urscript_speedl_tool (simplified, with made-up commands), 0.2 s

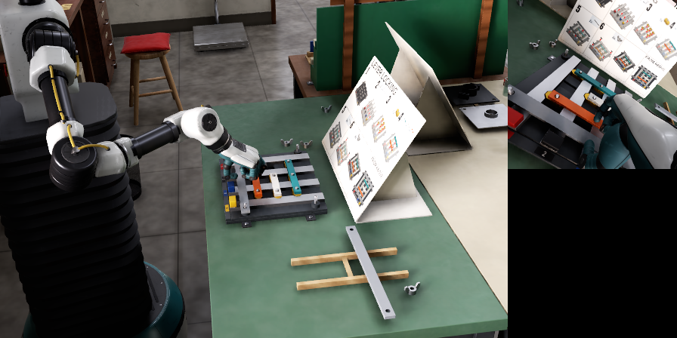R -69 835 1356, -5 99 11, 99 4 11, 20, tips 17 23 106, 17 71 108, 7 44 74, -10 41 66, -21 40 59. Base. Camera 877, -3 51 86, 100 5 0

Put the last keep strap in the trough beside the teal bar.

speedl(in_tool([-0.192, 0.114, -0.045, -0.04, -0.10, 0.00]), a=5)
rq_move(202)
set_thumb([0.000, 0.000, 0.000])
set_index([0.000, 0.000, 0.000])
set_middle([0.000, 0.000, 0.000])
set_ring([0.000, 0.000, 0.000])
set_little([0.000, 0.000, 0.000])
set_base([0.000, 0.000, 0.00])
